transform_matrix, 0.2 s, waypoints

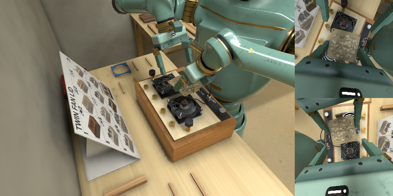R 405 -42 243, 7 42 -91, 99 -16 0, 107. L 417 24 212, -8 -50 -86, -99 16 0, 91. Base. Camera 843 323 660, -44 -55 -71, -74 67 -6
right matrix: 0.144 0.987 0.066 0.405 0.895 -0.158 0.418 -0.042 0.423 -0.001 -0.906 0.243; gripper: 0.107
left matrix: -0.135 -0.988 -0.080 0.417 -0.854 0.157 -0.496 0.024 0.502 0.002 -0.865 0.212; gripper: 0.091
base: 0.000 0.000 0.000

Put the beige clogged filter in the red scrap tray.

right matrix: 0.156 0.985 0.071 0.405 0.895 -0.171 0.412 -0.040 0.418 -0.001 -0.909 0.240
left matrix: -0.132 -0.988 -0.078 0.418 -0.854 0.153 -0.497 0.025 0.503 0.002 -0.864 0.212; gripper: 0.081
base: 0.000 0.000 -0.001
